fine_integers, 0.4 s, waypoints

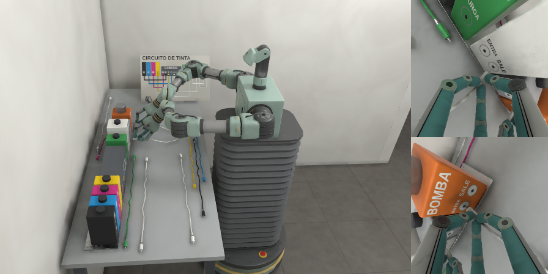R 622 -256 57, 64 0 -77, -77 0 -64, 8, tips 0 -20 147, 7 -2 145, -8 -2 143. L 622 -105 56, 64 0 -77, 77 0 64, 9, tips 0 20 147, 9 -1 142, -9 -1 142. Base. Camera 468 1548 1181, -10 -82 -56, -99 9 4
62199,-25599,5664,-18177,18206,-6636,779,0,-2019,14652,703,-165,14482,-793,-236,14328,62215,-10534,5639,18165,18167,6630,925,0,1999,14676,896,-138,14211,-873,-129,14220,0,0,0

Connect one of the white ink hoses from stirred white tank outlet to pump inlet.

62417,-25418,5864,-18173,18206,-6636,561,0,-2008,14651,-508,-356,13842,459,-403,13651,62632,-10372,5639,18171,18245,6629,0,0,1974,14675,-275,46,13550,204,-47,13656,4,51,2
